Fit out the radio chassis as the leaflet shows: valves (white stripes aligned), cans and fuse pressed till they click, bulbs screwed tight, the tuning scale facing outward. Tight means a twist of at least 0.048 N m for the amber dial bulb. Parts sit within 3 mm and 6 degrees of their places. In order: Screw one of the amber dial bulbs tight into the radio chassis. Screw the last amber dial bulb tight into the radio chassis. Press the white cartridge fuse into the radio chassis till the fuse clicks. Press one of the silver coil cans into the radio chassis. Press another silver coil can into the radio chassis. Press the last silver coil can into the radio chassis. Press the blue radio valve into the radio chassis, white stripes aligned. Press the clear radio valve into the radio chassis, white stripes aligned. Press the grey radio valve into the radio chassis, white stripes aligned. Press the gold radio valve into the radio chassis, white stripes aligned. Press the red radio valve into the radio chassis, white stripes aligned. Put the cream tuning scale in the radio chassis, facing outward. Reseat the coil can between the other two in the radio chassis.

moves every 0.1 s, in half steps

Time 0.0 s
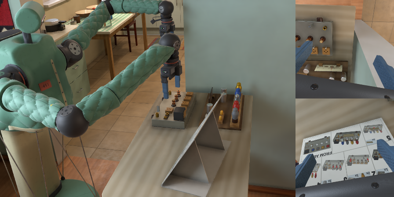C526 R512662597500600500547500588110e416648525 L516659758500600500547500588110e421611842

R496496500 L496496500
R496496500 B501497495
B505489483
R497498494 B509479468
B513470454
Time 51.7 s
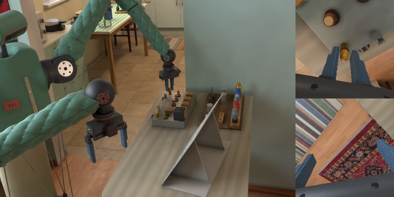C526 R453662489500600500579500561110e337648462 L514723734500600500414500449021e439566746

L498496502500394498500
L498496502500434498500
L498496500500476500500
hold
L496498501500500500488
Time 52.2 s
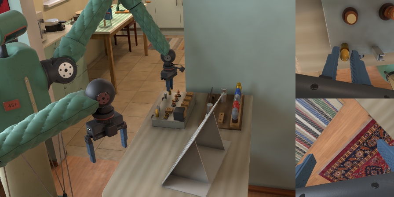C526 R453661490500600500579500561110e337648462 L514723734500600500440500420021e444561738

hold
hold
L498496500
hold
hold
L498496500500546500500
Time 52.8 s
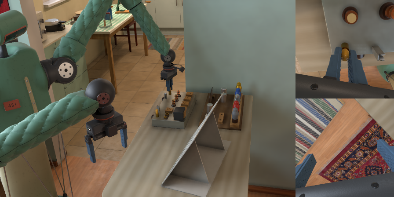C526 R453662489500600500579500561110e337648462 L514723734500600500438500421013e444561738

L498496500500592500500
L498496500498614500500e470544567
L498496500498614500500
L498496500498614500500
L498496498498612500500
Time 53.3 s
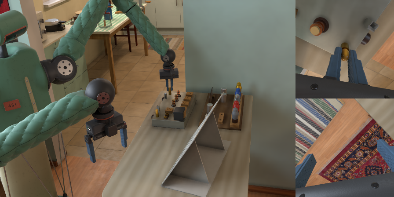C526 R453661490500600500579500561110e336648462 L514723735500600501400500501013e435570753

L498496498498612500500
L498496498498614500500
L498496498498614500500
L496496500498612500500
L496496500500612500500
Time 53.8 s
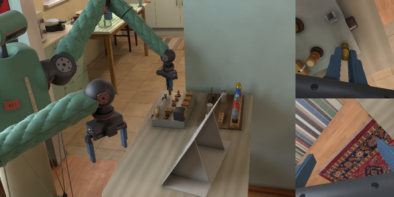C526 R453662489500600500579500561110e336648462 L514723735500600500458500591013e426581766

L496496500500616500500
L496496500500612502500
L496496500500614502500
L496496500500614502500
L496496500500612500500
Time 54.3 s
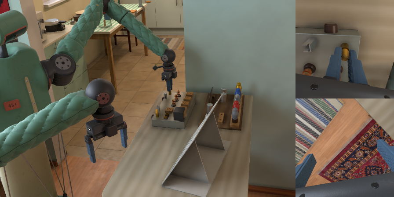C526 R453662490500600500579500561110e337648462 L514723734500600500556500583013e420591774

L496496500498612500500
L498496500500612502500
L498496500500612502500
L498496500500612500500
L498496500498612500500e498538518
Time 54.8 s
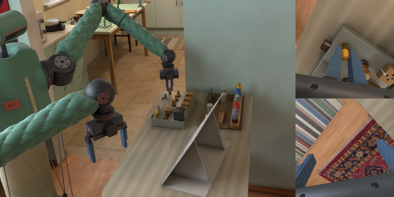C526 R453662490500600500579500561110e337648462 L514723734500600500600500495013e417599779

L498496502500612500500
L498496502500614500500
L498496500500614500500e503534510
L498498500500614500500
L498498500498612500500
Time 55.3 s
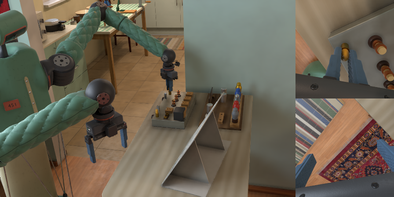C526 R453662490500600500579500561110e337648462 L514723735500600501548501412014e414606783

L498498500498614500500
L498498500500606500500e505526507
L498498500500570498500
hold
hold
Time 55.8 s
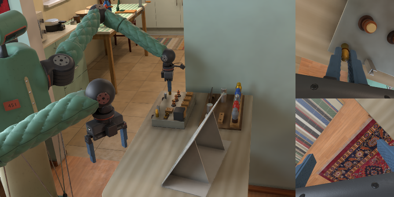C526 R453662490500600500579500561110e337648462 L514723735500600500488500401013e412610784

hold
L498498500500500500514
L498498500500500500508
hold
hold
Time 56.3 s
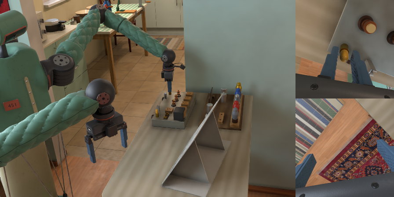C526 R453662489500600500579500561110e337648462 L514723734500600500488500401021e413610784

hold
hold
L498486500
L498472500
L502450496500496500500
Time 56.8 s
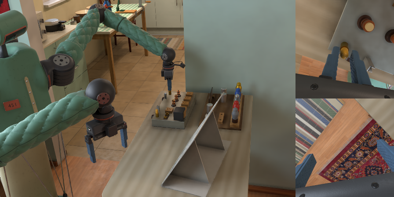C526 R453662490500600500579500561110e337648462 L514720734500600500489500401021e412609784

L511426489500490500500
L529424475500480500500
L551442460500470500500
L572472442500458500500
L589498428500444500500e613526466
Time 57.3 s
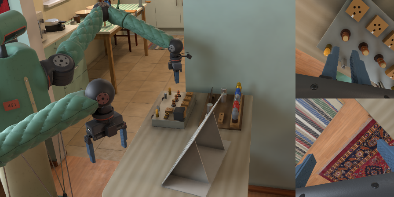C526 R453662489500600500579500561110e337648462 L527706724500600500516500401021e419607781

L593514415500434500500
L588520408500428500500
L574518402500428498500
L566518391500426498500
L554518386500428498500
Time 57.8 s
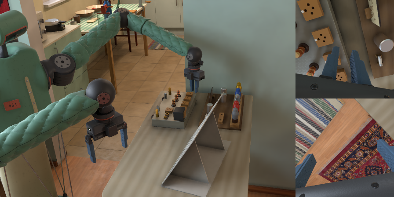C526 R453662489500600500579500561110e336648462 L549712698499600500573501432021e448615769

L547520381500432498500e602566442
L538524384500440498500
L531528393500450498500
L520530418500466500500
L513530447498480500500
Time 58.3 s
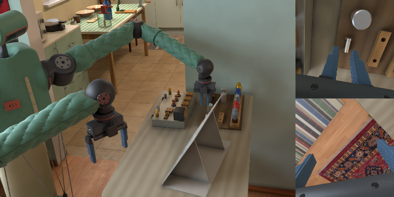C526 R453662489500600500579500561110e336648462 L559721672499600500595501470021e469629756

L505520476
L499508494500498498500
hold
hold
hold
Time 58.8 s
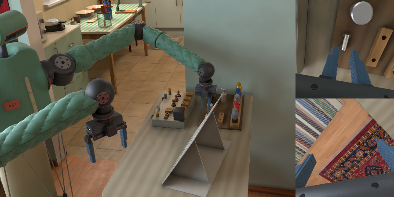C526 R453661489500600500579500561110e336647462 L559723670500600500596500472021e471631754

L498510502
L498524502
L498542502
L500550502
L498546502
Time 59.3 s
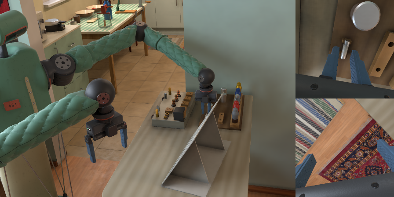C526 R453662489500600500579500561110e336648462 L559733670500600500596500472021e473632753

L498532500
L498514500
L498502502498500498479
L498496502
L498496502500500500500
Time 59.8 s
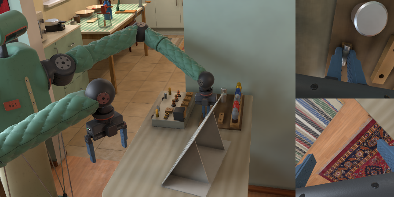C526 R453662490500600500579500561110e336648462 L559736670500600500596500472011e473633752

L498498500
hold
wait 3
L498494500
L498484500
L498468502
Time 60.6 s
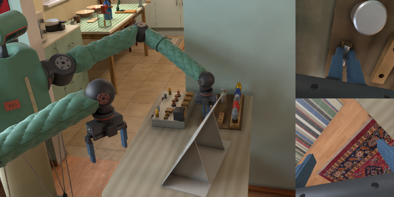C526 R453662490500600500579500561110e336648462 L559736670500600500596500472009e474633752

L496444501
L496428500
L498438500
L498456500
L498478500
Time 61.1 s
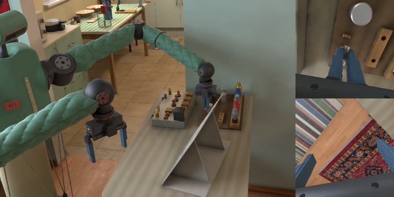C526 R453661489500600500579500561110e336648462 L559722670500600500596500472009e471630754

hold
hold
hold
hold
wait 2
L496494501
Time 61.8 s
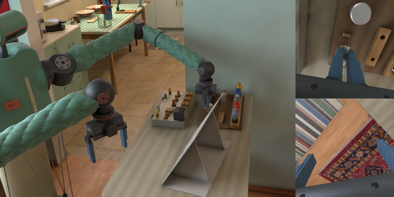C526 R453662489500600500579500561110e336648462 L559722670500600500596500472009e471630755

hold
hold
hold
L486490498
L470480498e495504505
L442464495
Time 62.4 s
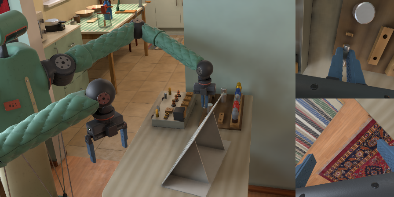C526 R453662489500600500579500561110e336648462 L557720670500600500596500472009e469629756

L416454492
L396450491
L386452490500502502500
L383460488
L379474487500502502500e461476525
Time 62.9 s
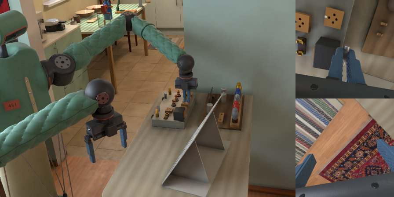C526 R453661489500600500579500561110e336648462 L531709667500600500596500471009e456618764

L383498488
L394522491
L414546493500502502500
L442558495
L470554496
